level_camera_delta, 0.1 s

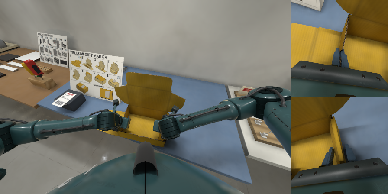R 101 499 269, 11 88 46, 97 1 -25, 35. L -118 512 321, 13 84 52, 97 0 -25, 3. Base. Head 0 45. Camera 539, 0 71 71, 100 0 0

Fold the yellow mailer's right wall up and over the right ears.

R496509498481501500499 L499505500501501499497 B500500500 E499500
